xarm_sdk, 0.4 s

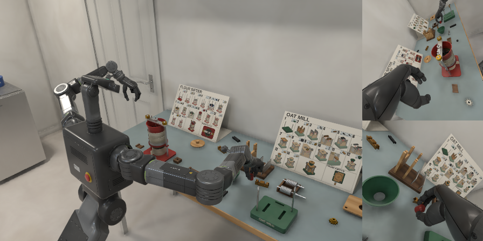R 526 -460 87, 5 -3 -100, 100 -1 5, 14, tips 15 31 124, 24 59 125, 6 60 125, -10 41 57, -21 40 52. L 456 343 306, 0 0 -100, -56 83 0, 36, tips 15 -21 125, 24 -72 126, 6 -72 125, -10 -40 66, -21 -39 60. Base. Camera -492 -1056 991, 62 64 -46, 70 -71 -6
right.set_servo_cartesian([525.8, -459.9, 86.6, 176.9, 1.8, 89.5])
right.set_gripper_position(125)
right.move_thumb(15.3, 30.5, 124.3)
right.move_index(24.4, 59.3, 125.5)
right.move_middle(6.0, 60.1, 125.5)
right.move_ring(-9.6, 41.0, 57.4)
right.move_little(-20.8, 40.2, 51.8)
left.set_servo_cartesian([455.9, 343.3, 306.5, 179.8, 0.2, -145.8])
left.set_gripper_position(321)
left.move_thumb(14.9, -20.8, 124.6)
left.move_index(23.8, -72.0, 125.5)
left.move_middle(6.3, -72.0, 125.4)
left.move_ring(-10.2, -40.1, 65.6)
left.move_little(-21.4, -39.0, 59.8)
base.move(0.0, 0.0, 0.0)

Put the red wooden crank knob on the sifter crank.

right.set_servo_cartesian([516.2, -415.6, 139.1, 177.2, 1.9, 89.5])
right.set_gripper_position(0)
right.move_thumb(16.2, 41.5, 121.3)
right.move_index(22.4, 53.3, 123.5)
right.move_middle(6.0, 54.1, 123.5)
right.move_ring(-10.6, 41.9, 56.7)
right.move_little(-22.0, 41.6, 50.5)
left.set_servo_cartesian([455.8, 343.4, 306.5, 179.9, 0.2, -145.8])
left.set_gripper_position(323)
left.move_thumb(14.8, -20.9, 124.6)
left.move_index(23.8, -71.4, 125.6)
left.move_middle(6.3, -72.1, 125.3)
left.move_ring(-10.2, -40.1, 65.7)
left.move_little(-20.9, -38.8, 59.5)
base.move(-0.1, 0.0, 0.0)
